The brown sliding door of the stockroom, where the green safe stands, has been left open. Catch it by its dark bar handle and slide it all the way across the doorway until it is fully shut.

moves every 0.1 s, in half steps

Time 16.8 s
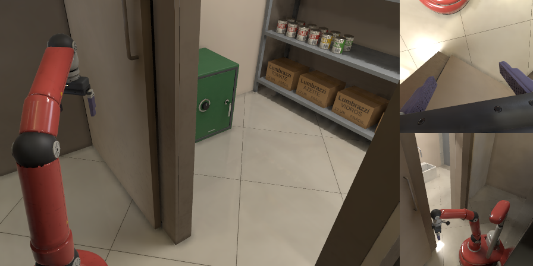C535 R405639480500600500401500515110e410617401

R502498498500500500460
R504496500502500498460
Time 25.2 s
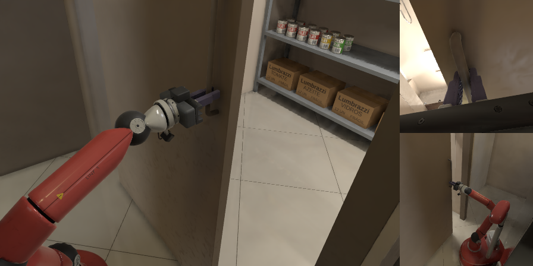C535 R520586425579490561439500579014e418628334

R576496402e566546446
R576496402e566550452
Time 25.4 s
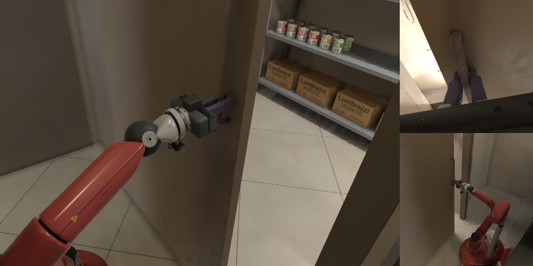C535 R527586415579491561439500579014e426634328

R576496402e566552458
R576496402502504498500e568554464
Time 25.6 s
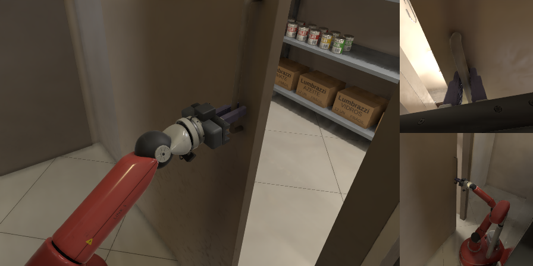C535 R535586406579491561439500579014e434640323

R576496402e566554472
R576496402e564552482
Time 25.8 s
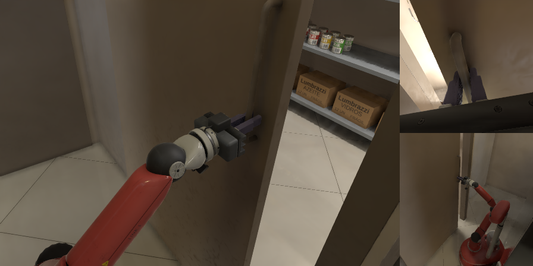C535 R542586396579491560439501580014e441646320

R576496404e562548490
R574496406e560542496
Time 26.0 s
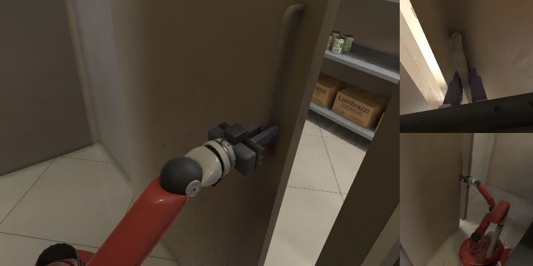C535 R549586387579491560439500580014e448651319

R570496412e556536504
R564496418
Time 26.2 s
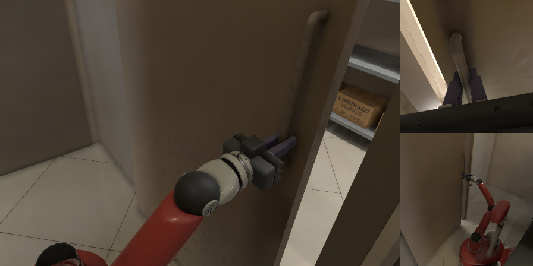C535 R556586377579491560440500580014e454655319

R556496430
R548496442
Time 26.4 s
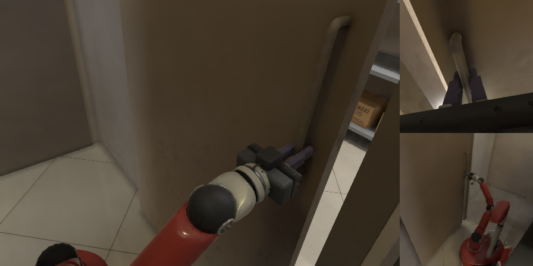C535 R561586370579491560440500580014e458657321

R538498456
R530498466
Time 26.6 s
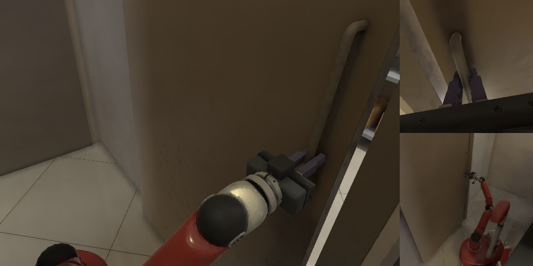C535 R564586365579490560440500580014e461658322

R522498476
R518498482
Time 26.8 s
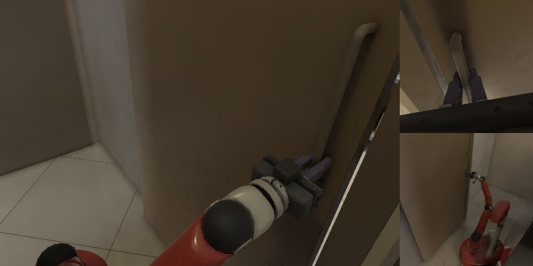C535 R566586363579490560440500580014e463658324

R516498486
R512498488
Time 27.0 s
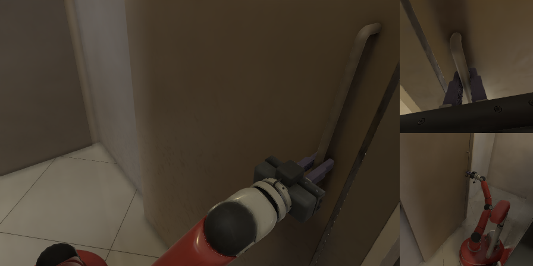C535 R567586363579490560440500580014e464658325

R512498490
hold
R512498492
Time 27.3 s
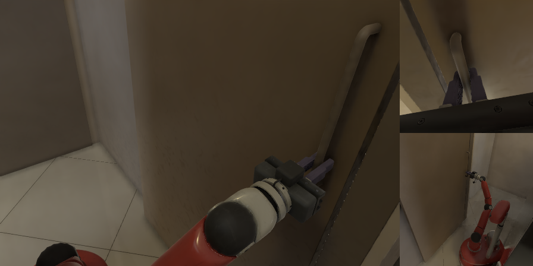C535 R567586363579490560440500580014e464658325

hold
R512498492502502500531
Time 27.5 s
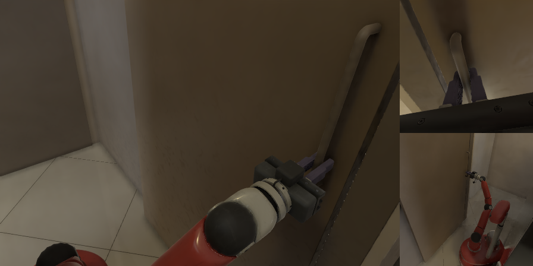C535 R567586362579490560440500580015e464658325

R510498492
R504498502500502498500
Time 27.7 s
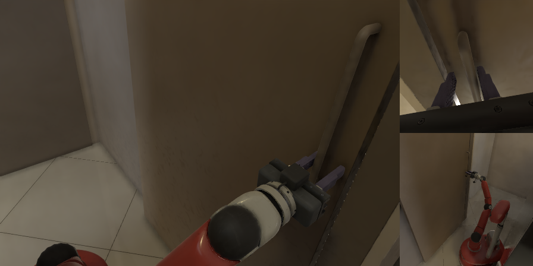C535 R568586361580490559440499580044e465658325

R496496510
R492498506
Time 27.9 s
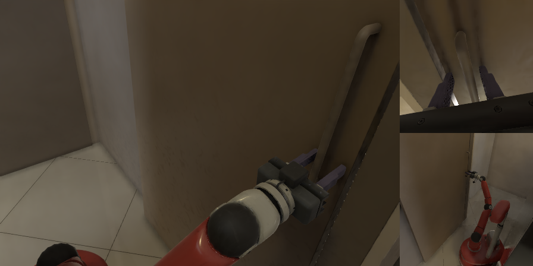C535 R568586362580489559441500581045e464658325

R488500498
R482500492500500500540
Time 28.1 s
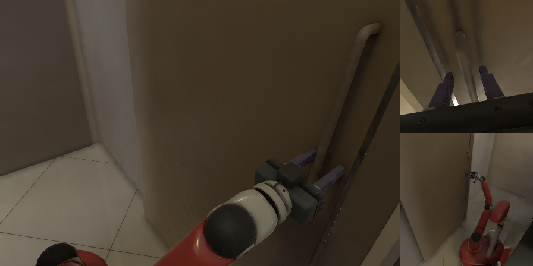C535 R567586361580489559441500581045e463658324

R468502480500500500540
R452504470500500500540
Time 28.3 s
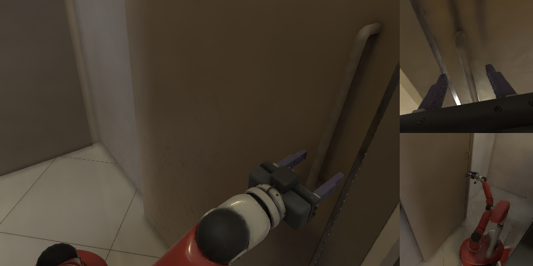C535 R563587358580489559441500581074e461659321

R440504464500500500540
R432504462500500500529
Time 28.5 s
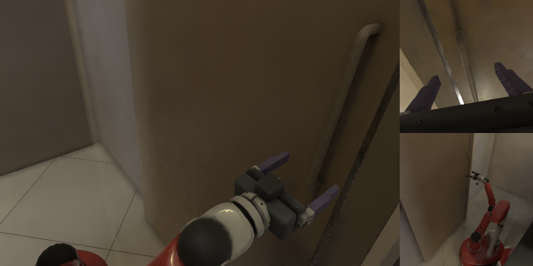C535 R556587354580489559441500581102e456661316

R428506460
R430506466e454522460
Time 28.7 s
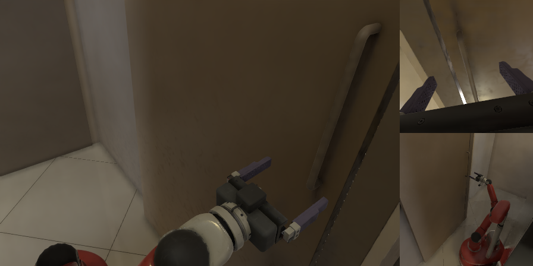C535 R548588349580489558441500581110e449663310

R448504476498498500500e472518474
R468502488
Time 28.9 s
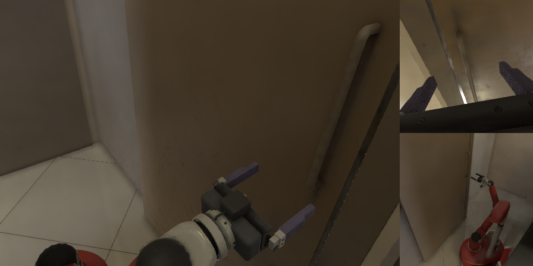C535 R543589347580489559441500581110e446665307

R486500498
hold
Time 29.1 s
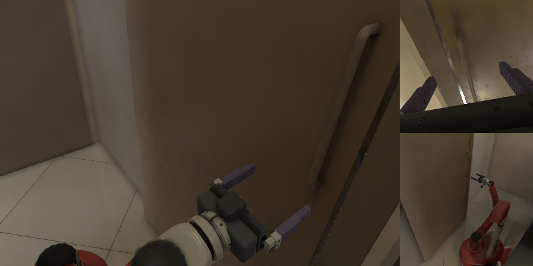C535 R542589346580489559441500580110e444665306

R498498502
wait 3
R498498504
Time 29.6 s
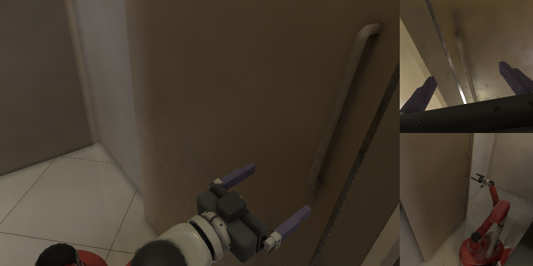C535 R542589346580489559441500580110e444665306

R496498506
hold
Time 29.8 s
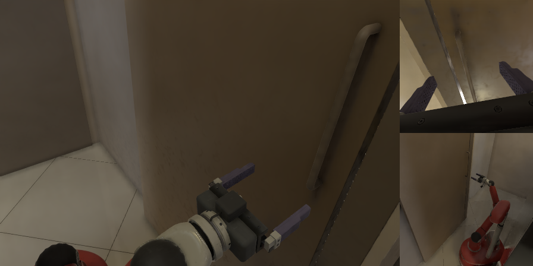C535 R542589347580489559441500580110e444665306

hold
hold
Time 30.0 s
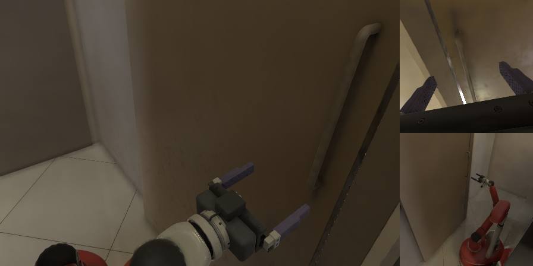C535 R542589347580489559441500580110e444665306

hold
hold
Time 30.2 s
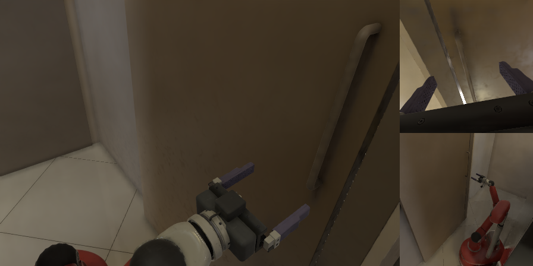C535 R542589347580489559441500580110e444665306

hold
hold
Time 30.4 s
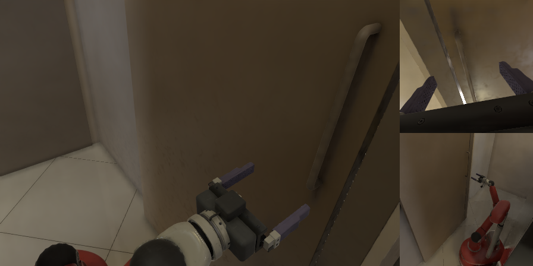C535 R542589347580489559441500580110e444665306

hold
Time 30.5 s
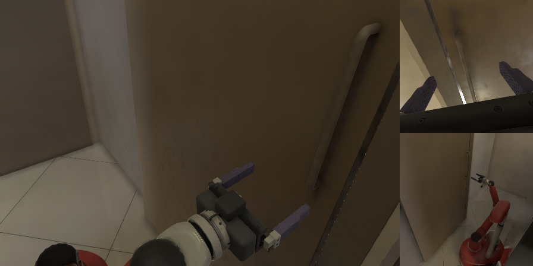C535 R542589347580489559441500580110e444665306

hold
hold
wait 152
done
